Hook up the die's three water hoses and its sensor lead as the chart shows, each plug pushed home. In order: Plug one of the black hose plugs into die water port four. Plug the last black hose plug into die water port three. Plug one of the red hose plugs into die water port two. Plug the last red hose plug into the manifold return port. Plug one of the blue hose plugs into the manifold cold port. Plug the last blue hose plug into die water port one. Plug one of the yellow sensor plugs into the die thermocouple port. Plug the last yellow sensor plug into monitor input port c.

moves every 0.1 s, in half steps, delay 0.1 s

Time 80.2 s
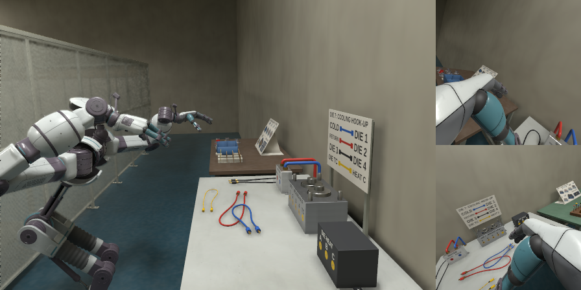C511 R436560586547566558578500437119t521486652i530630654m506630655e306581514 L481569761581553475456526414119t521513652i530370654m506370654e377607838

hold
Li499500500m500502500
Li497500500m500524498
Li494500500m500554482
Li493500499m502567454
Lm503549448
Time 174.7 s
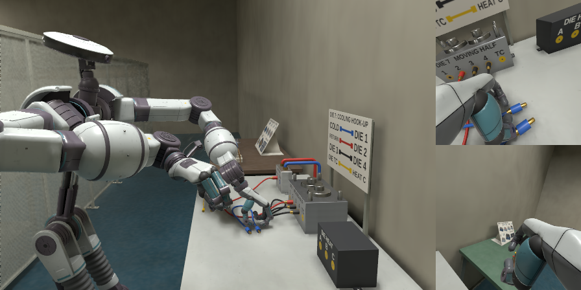C511 R506580439551583476532456416009t524538634i526579636m509554593e388530396 L540656577491597478402488486010t524463633i526420635m509446593e478540676

Le503500495
hold
hold
L500502500t500498500i500502500
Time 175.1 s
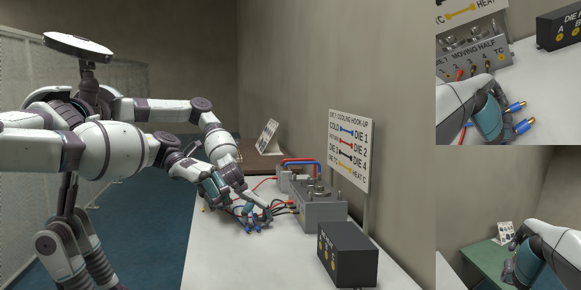C511 R506580439551583476532456416009t524538634i526579636m509554593e388530396 L540658577491597478402488486010t524463633i526420635m509446593e478541676

Lt500495500i500505500
hold
Lt500496500i500505500
Li500505500
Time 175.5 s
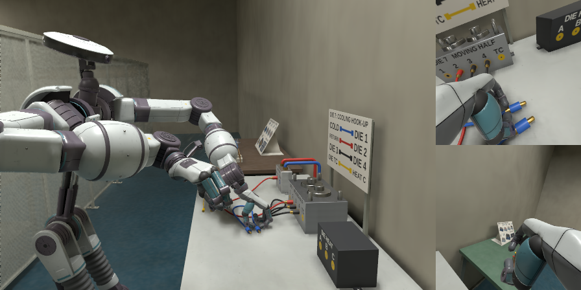C511 R506580439551583476532456416009t524538634i526579636m509554593e388530396 L540658577491597478402488486004t524459633i526424635m509446593e478541676

Lt500498500i501505500
Lt500497500i501505500
Lt500496500i501505500
Lt501496498i501504498
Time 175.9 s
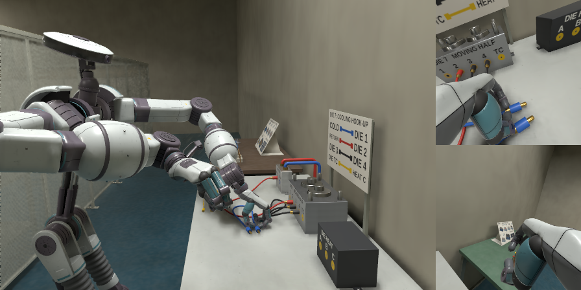C511 R506580439551583476532456416009t524538634i526579636m509554593e388530396 L540658577491597478402488486000t524457634i527430636m509446593e478541676

Lt502487492i502512492m500500497
Lt503479487i504520486m500501496
L500500500t504476486i505522485
Li505523485m500500496
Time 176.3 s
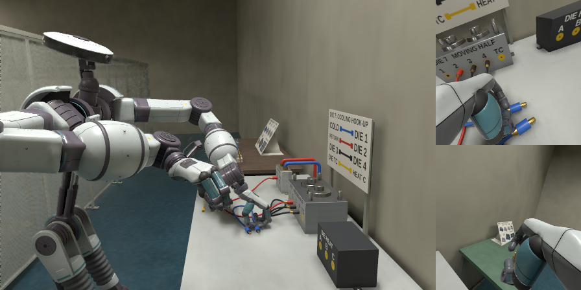C511 R506580439551583476532456416009t524538634i526579636m509554593e388530396 L540658577491597478402488486000t524455633i527431635m509446590e478541676

Lm500500496
Lt503476486i505524484m500500496
Lm500500496
hold
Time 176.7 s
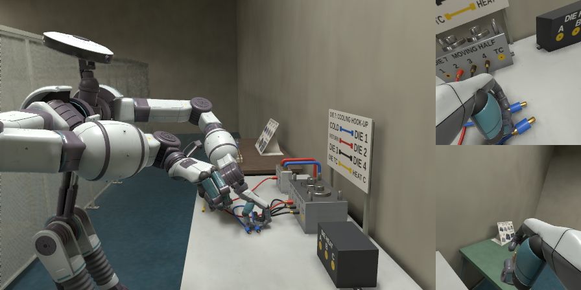C511 R506580439551583476532456416009t524538634i526579636m509554593e388530396 L540658577491597478402488486000t525455633i527431636m509446585e478541676

L500496500t504475485m500500496
L500476500
L501450504500498500500
L503430528500490500500i505525483m500499498e487454528
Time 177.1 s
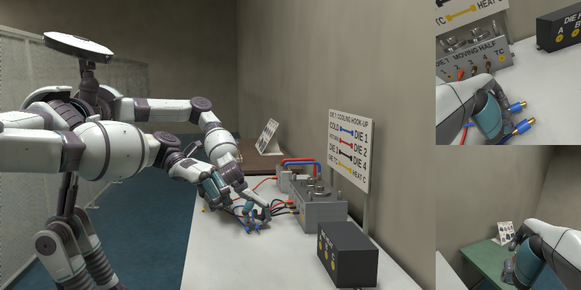C511 R506580439551583476532456416009t524538634i526579636m509554593e388530396 L540655577491597478402488485000t525455633i528431636m509446581e478540676

L505428557500482500500e476452544
L509444587499472498500e467464556
L511466603501466498500m500499499e462482560
L511484611502462499500e462492558
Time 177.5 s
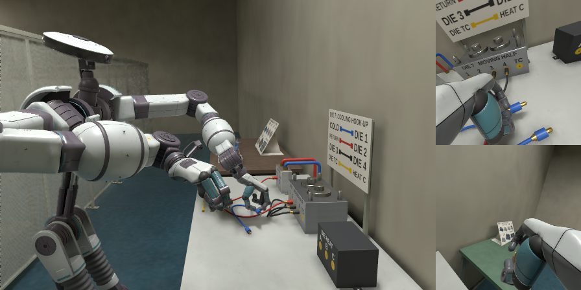C511 R506580439551583476532456416009t524538634i526579636m509554593e388530396 L541642590496597477405489471000t525455633i527431636m509445579e473532685

L514488612501462498500e463494554
L514488612501462498500e463494549
L513488610503462497500e464496545
L513488610504462499500e465496540
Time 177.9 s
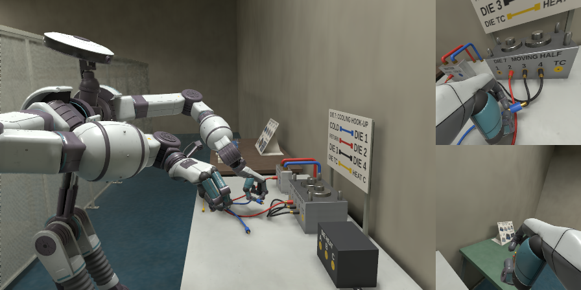C511 R506580439551583476532456416009t524538634i526579636m509554593e388530396 L544640610503597477414491449000t525455633i527431636m509445579e465530696

L512492613504462499500e466498536
L512496613504460499500e468500534
L514496612504460499500e471500531
L513502610504462499500e476502525
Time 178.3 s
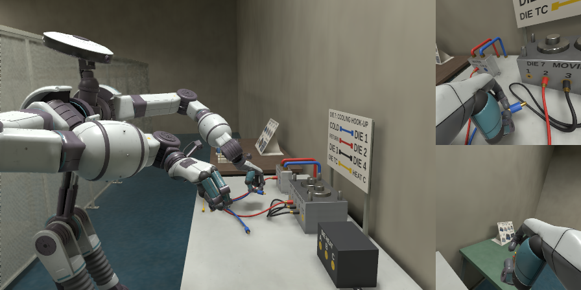C511 R506580439551583476532456416009t524538634i526579636m509554593e388530396 L547638636511597481434493425000t525455633i527431636m509445579e458530705

L513504610504462499500e477504523
L513504610504462499500e480504518
L512508613504462499500e483506515
L512510613506462498500e487508512
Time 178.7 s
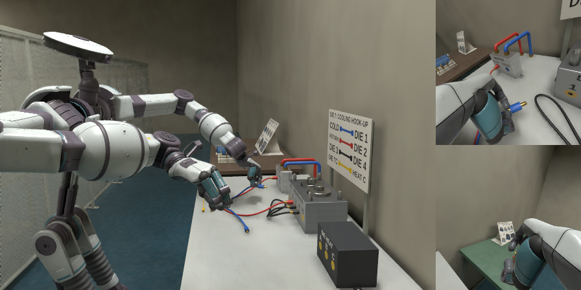C511 R506580439551583476532456416009t524538634i526579636m509554593e388530396 L549638656516598485453494412000t525455633i527431636m509445579e453531710

L514508612506460498500e490508509
L515508610504460499500e495510505
L518510607504460499500e502510499
L522514598504460501500e513514488
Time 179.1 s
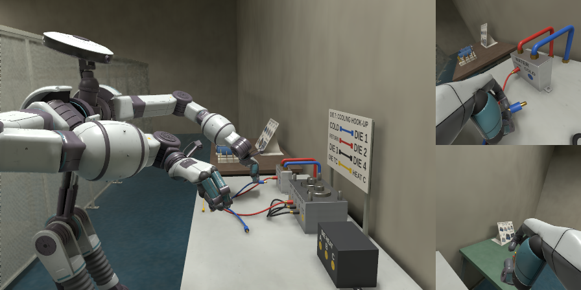C511 R506580439551583476532456416009t524538634i526579636m509554593e388530396 L553641682520598493482497402000t525455633i527431636m509445579e450532712

L528518580504462501500e525518477
L529524548504470501500
L529526517504480499500
L523518500504488499500
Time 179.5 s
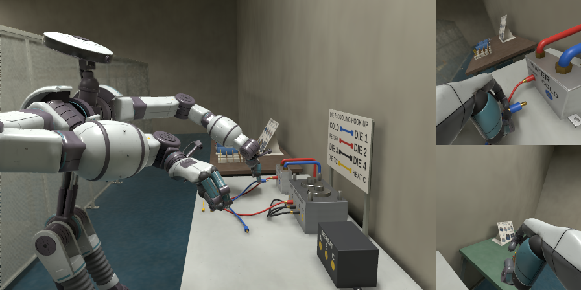C511 R506580439551583475532456416009t524538634i526579636m509554593e388530396 L558645697520598500506498400000t525455633i527431636m509445579e454536708

L514508498504492499500
L504504499502496499500
hold
L500500500
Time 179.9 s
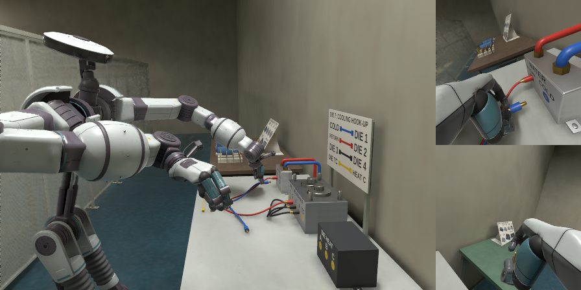C511 R506580439551583476532456416009t524538634i526579636m509554593e388530396 L560647697520598502511500401000t525455633i527431636m509445579e458539704

hold
L504500499
L521500501501506502500
L537498500501512502500
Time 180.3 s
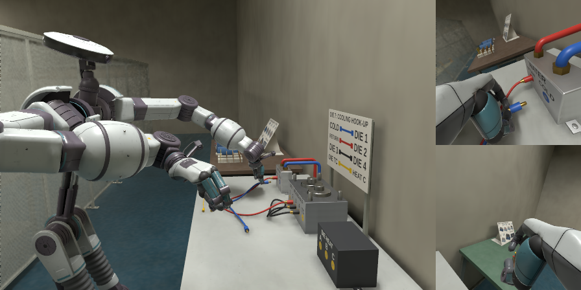C511 R506580439551583476532456416009t524538634i526579636m509554593e388530396 L561647697520598502511500401000t525455633i527431636m509445579e458539704

L546498502501510502500
L542498501e524502473
L527500499500502500500
L510498499
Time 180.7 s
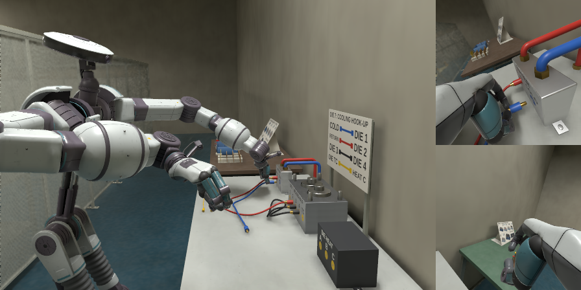C511 R506580439551583475532456416009t524538634i526579636m509554593e388530396 L568647697519598501505500400000t525455633i527431636m509445579e462540700

hold
hold
L500500500
hold
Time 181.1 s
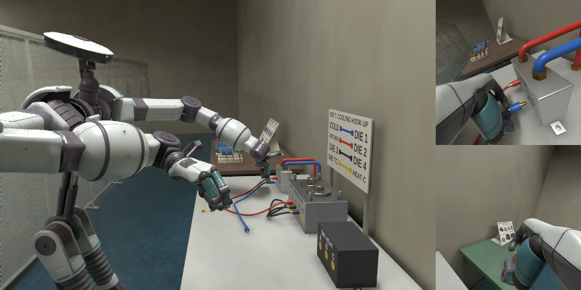C511 R506580439551583476532456416009t524538634i526579636m509554593e388530396 L570646697519598501505500400000t525455633i527431636m509445579e463540699

L502500499
L506498500
L511498501
L513500501
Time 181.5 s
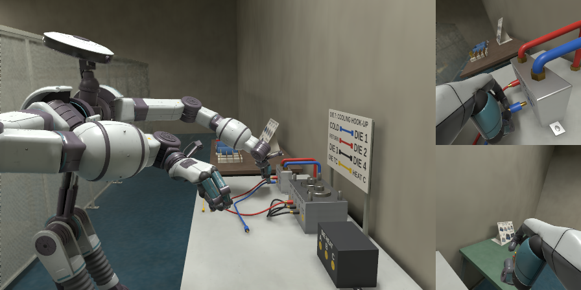C511 R506580439551583476532456416009t524538634i526579636m509554593e388530396 L570646697519598501505500400000t525455633i527431636m509445579e463540698

L512500499
L510500499
L508500500
L504500501
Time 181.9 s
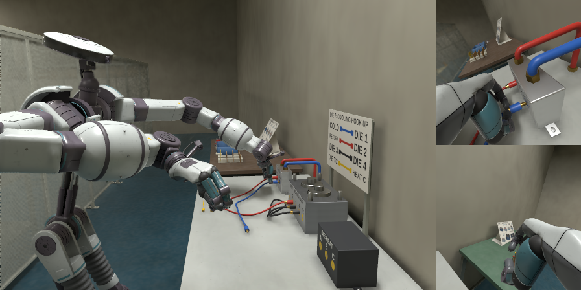C511 R506580439551583475532456416009t524538634i526579636m509554593e388530396 L573646697519598501505500400000t525455633i527431636m509445579e465541697

hold
hold
hold
hold
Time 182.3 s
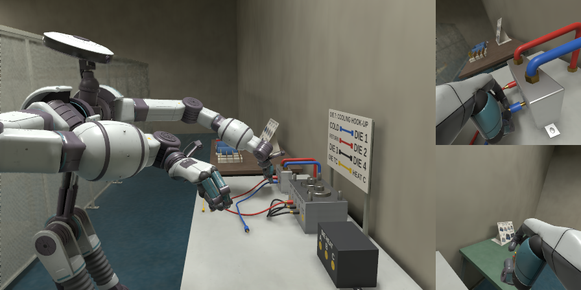C511 R506580439551583476532456416009t524538634i526579636m509554593e388530396 L573646697519598501505500400000t525455633i527431636m509445579e465541696

L502500501
L506498500
L510498499
L513498501
L515500500
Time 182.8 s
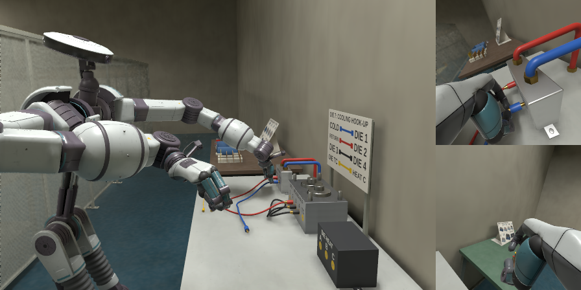C511 R506580439551583476532456416009t524538634i526579636m509554593e388530396 L574646697519598501505500400000t524455633i527431636m509445579e465541696

L518498499
L516500498
L518498497
L520498497
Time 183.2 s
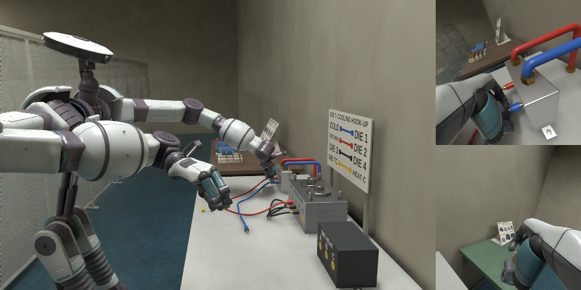C511 R506580439551583476532456416009t524538634i526579636m509554593e388530396 L576646697519598501505500400000t524455633i527431636m509445579e466542694

L524498498
L524498498
hold
hold
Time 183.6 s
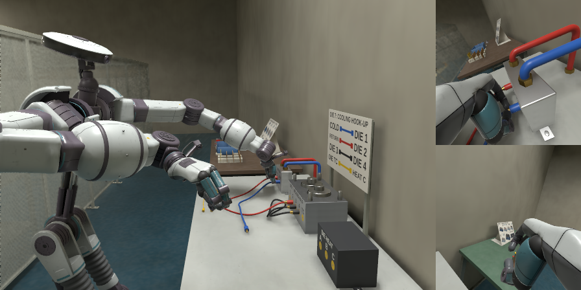C511 R506580439551582476532456416009t524538634i526579636m509554593e388530396 L577646697519598501505500400000t524455633i527431637m509445579e467543693

hold
hold
hold
hold
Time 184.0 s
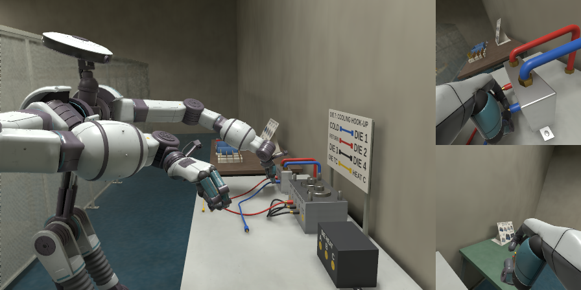C511 R505580439551582476532456416009t524538634i526579636m509554593e388530396 L577646697519598501505500400000t524455633i527431637m509445579e467543693

L512500497
L504500499
L502500499
L499500498e500492500
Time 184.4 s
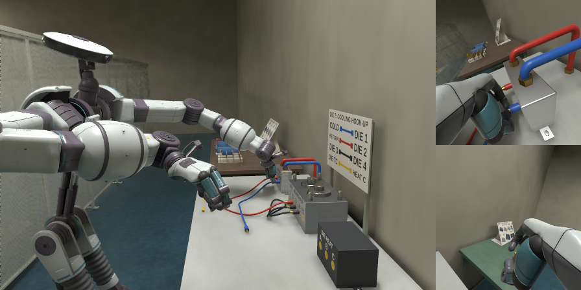C511 R506580439551583475532456416009t524538634i526579636m509554593e388530396 L577646697519598501505500400000t524455633i527431636m509445579e467543693

L499500498
hold
hold
hold
L498500499
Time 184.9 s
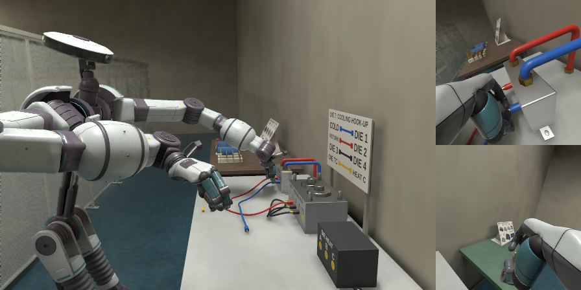C511 R506580439551583475532456416009t524538634i526579636m509554593e388530396 L577646697519598501505500400000t524455633i527431636m509445579e467542693

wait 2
Lt504475485
L498498501t503482490i504518488m500500503
Lt501496496i501503495m500500507
Lt500506500i499492498m500501513
Lt500508501i499490499
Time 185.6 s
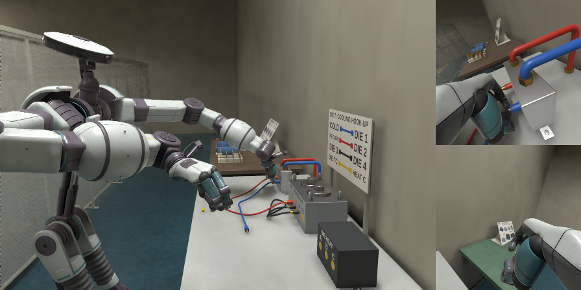C511 R506580439551583476532456416009t524538634i526579636m509554593e388530396 L577646697519598501505500400000t525455633i527430635m509445583e467542693

Lt499509501i499490500m500500507
Lt499505501i499495501
Lt500501500i500499501
L492488500
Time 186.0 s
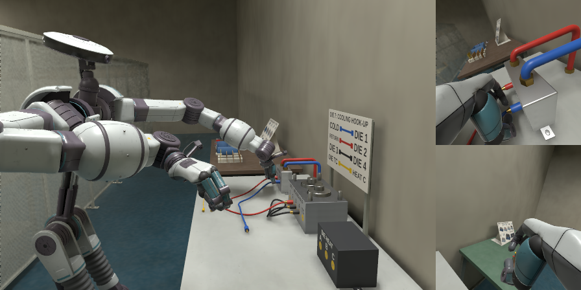C511 R506580439551583476532456416009t524538634i526579636m509554593e388530396 L576646697519598501505500400010t524463633i526420635m509445592e467542694

L475466500i500501500
L457444485501506498500
L438438454505516497500e456446553
L435450418511528493500i500499500e462450543
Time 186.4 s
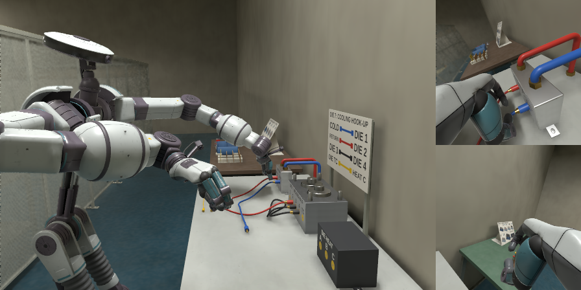C511 R506580439551583476532456416009t524538634i526579636m509554593e388530396 L570638695520598502502501400009t524463634i526421636m509445592e463537699

L442470391516538490500t500501500
L452490376518544489500e480506520
L460498372517546487500e489518511
L460504372514548484500e493520506
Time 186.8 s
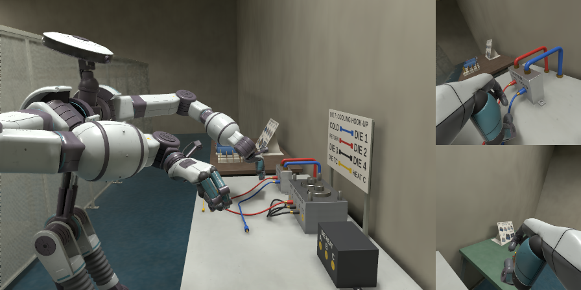C511 R506580438551583476532456416009t524538634i526579636m509554593e388530396 L559632674529596506476513404010t524463634i526420636m509445592e456531706

L458502373512548482500e493530506
L456504373508548485500e497530503
L458504375505548488500e505518495
L462504374500546494500e511504489
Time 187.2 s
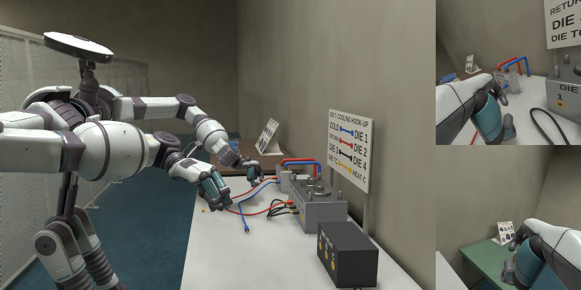C511 R506580439551583476532456416009t524538634i526579636m509554593e388530396 L551632648540591503448525418011t524464634i526420636m509445592e456537707

L462510374498546501500e514500484
L462514375496544509500e518498481
L463514377494544516500e521494478
L461518378495542520500e528490472
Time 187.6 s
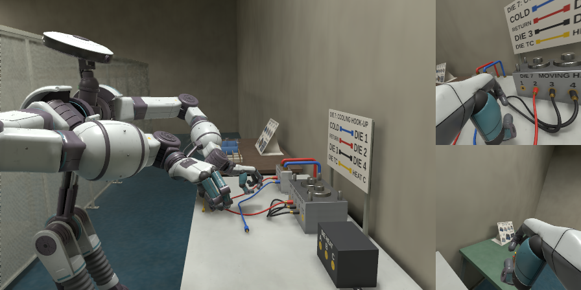C511 R506580439551583476532456416009t524538634i526579636m509554593e388529396 L545633626539592492428525435011t524464634i526420636m509445592e459537703

L461518378497542521500e534488464
L464514375498544523500e538484455
L462518375500546523500e540484448
L465528385501546520500e541488445
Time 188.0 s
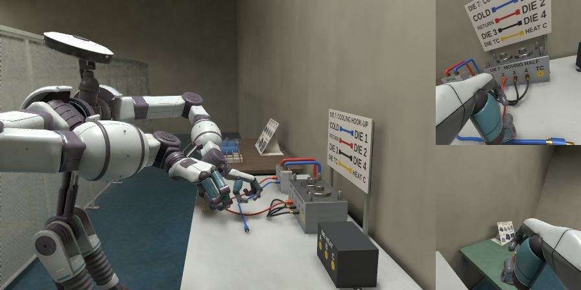C511 R506580439551583475532456416009t524538634i526579636m509554593e388530396 L535637597519596480408510462011t524464634i526420636m509445592e466535696

L469542401503546518500e537498446
L480556433502540514500e526512460
L493556467500530506500e511520480
L498548492499518502500
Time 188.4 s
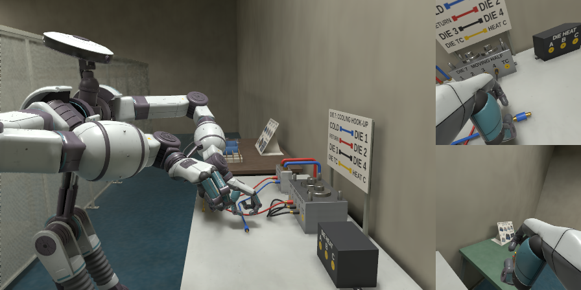C511 R506580438551583475532456416009t524538634i526579636m509554593e388530396 L529645580504598480401501488011t524464634i526420636m509445592e473534685

L499528502
hold
hold
hold
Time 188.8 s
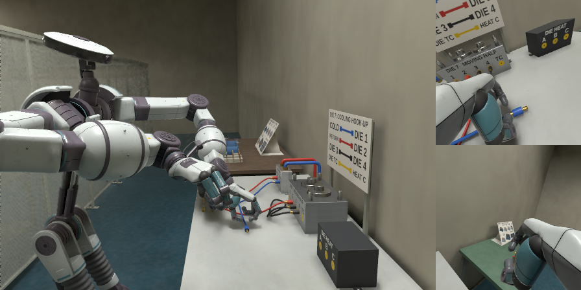C511 R506580439551583475532456416009t524538634i526579636m509554593e388530396 L529651579501598479400500496011t524464634i526420636m509445592e474537684

L504510501500502500500
L505518503500504500500
L503530503501504502500
L501534502
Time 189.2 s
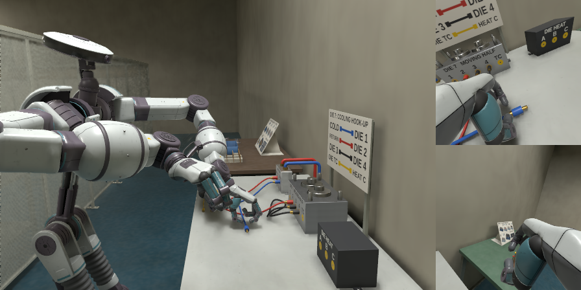C511 R506580439551583476532456416009t524538634i526579636m509554593e388530396 L529653579501598479400500497011t524464634i526420636m509445592e474538684

L500530500e502518493
L502520499e503512495
Le501504498
L498506501
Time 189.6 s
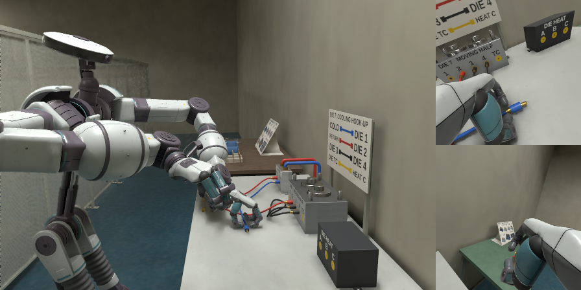C511 R506580439551583476532456416009t524538634i526579636m509554593e388530396 L530658580500598479400499498011t524464634i526420636m509445592e474541683

hold
Lt500498500i500502500
Lt500495500i501505500
Li501505500
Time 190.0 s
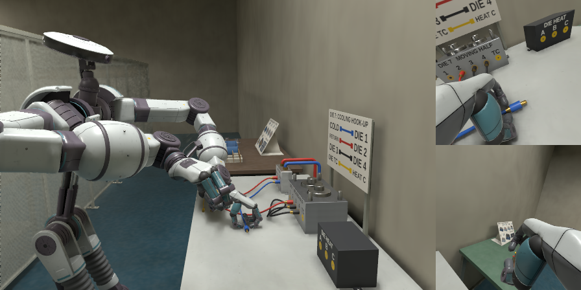C511 R506580439551583476532456416009t524538634i526579636m509554593e388530396 L529659580500598479400499498010t524463633i526420636m509445592e474542683

Li501505500
Lt500498500i500505500
Lt500498500i500505500
Lt500497500i501505500
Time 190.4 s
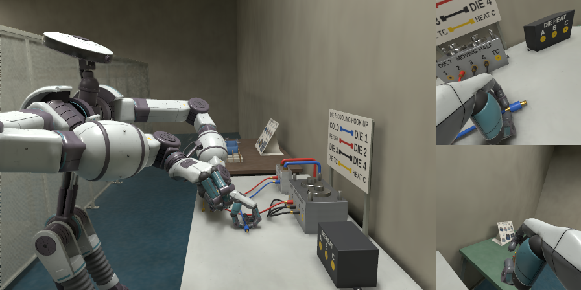C511 R506580439551583476532456416009t524538634i526579636m509554593e388530396 L529659580500598479400499498002t524459634i527426636m509445592e474542683

Lt500501499i500501499
Lt501492495i502508495m500500498
Lt502482490i503516489m500501496
Lt504475486i505523485
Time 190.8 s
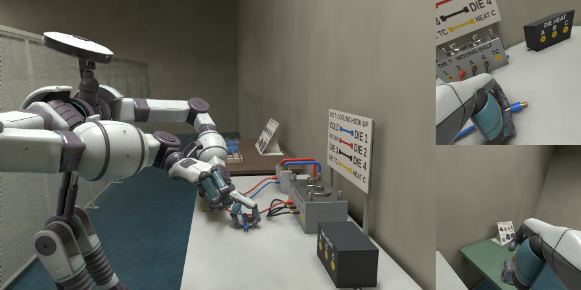C511 R506580439551583476532456416009t524538634i526579636m509554593e388530396 L529659580500598479400499498000t524457632i528430634m509445592e474542683

Lt503476487m500500496
Lm500500496
Lm500500496
Lm500500496
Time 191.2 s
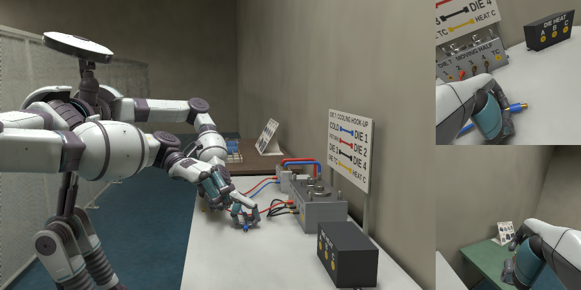C511 R506580439551583476532456416009t524538634i526579636m509554593e388530396 L529659580500598479400499498000t524455632i527431634m509446586e474542683

L500496500m500500496
L500476500
L501450502500498500500m500500496e496466509
L506428515500486500500e493450514
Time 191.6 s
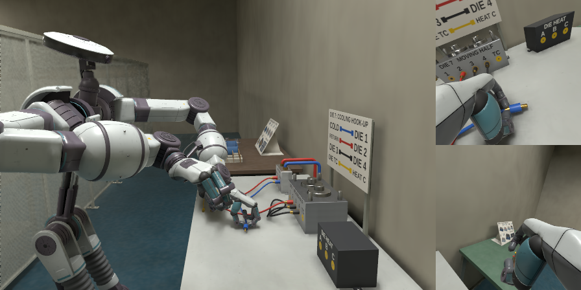C511 R506580439551583476532456416009t524538634i526579636m509554593e388530396 L529657580500598479400499498000t523455632i527431634m509446582e474541684

L515422533501472502500e489450520
L521438548499460504500m500498499e489466520
L526460557499452504500e492480515
L529480563499448504500e494494510
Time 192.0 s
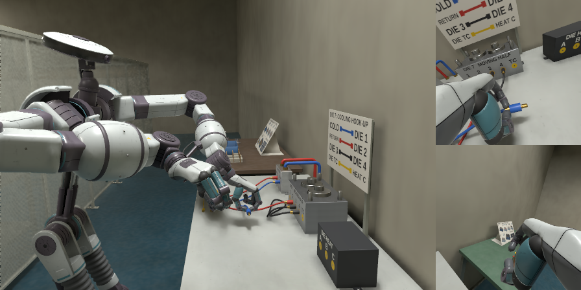C511 R506580439551583476532456416009t524538634i526579636m509554593e388530396 L532643585503598479402499482000t523455632i527431634m509445579e472532687

L532482564499448504500e495496505
L529488563499448504500e499500502
L529492561499446504500e500504500
L529496563499446504500e501506498
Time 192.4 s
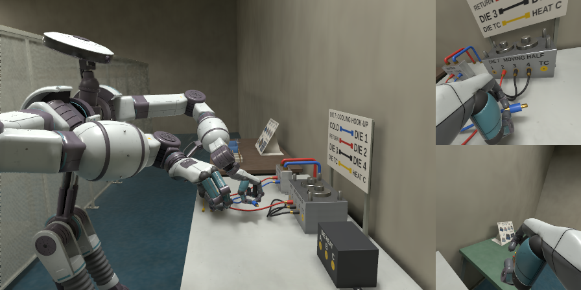C511 R506580439551583476532456416009t524538634i526579636m509554593e388530396 L539639600508597479417495444000t523455632i527431634m509444579e470531690

L531496562499446504500e503506495
L531502562499446504500e505510495
L531506562499448502500e504514493
L531506562499448502500e504514493
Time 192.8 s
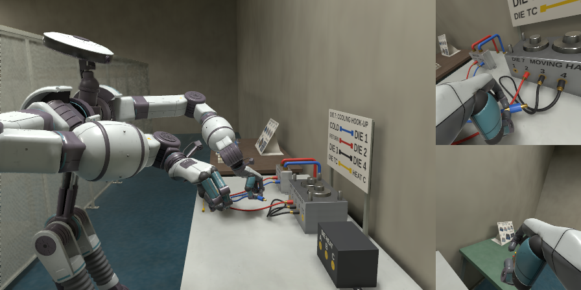C511 R506580439551583476532456416009t524538634i526579636m509554593e388530396 L545638612513597481444491418000t523455632i527431634m509444579e470533690

L531508562499446502500e506514490
L530514558499446502500e509520487
L533514555498448501500e510520485
L536516548498452501500e511522480
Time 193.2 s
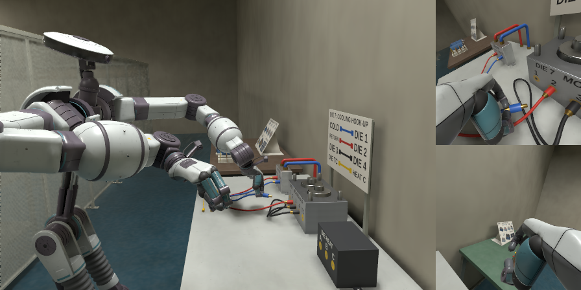C511 R506580439551583475532456416009t524538634i526579636m509554593e388530396 L551640624518597484478488403000t523455632i527431634m509444579e471536688

L536522540498456501500e514524476
L533522522498466501500
L529524507500478500500
L521518501500486500500
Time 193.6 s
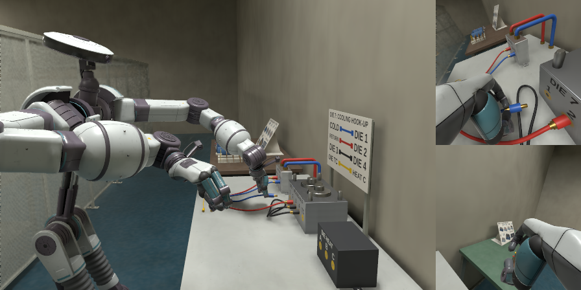C511 R506580439551583475532456416009t524538634i526579636m509554593e388530396 L558644631521597487503486401000t523455632i527431634m509444579e474541684

L515510500499492498500
hold
hold
hold
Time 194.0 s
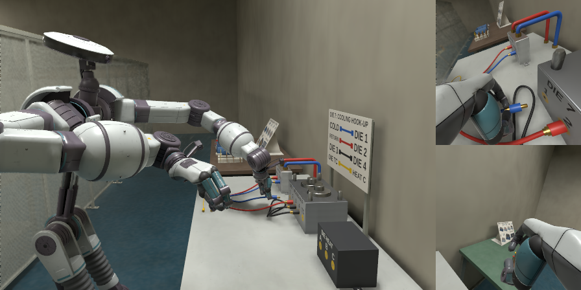C511 R506580439551583476532456416009t524538634i526579636m509554593e388530396 L561646631523597488510486402000t523455632i527431634m509444579e475544681

hold
L508504498501494498500
L516506498501488496500
L526508497501484496500
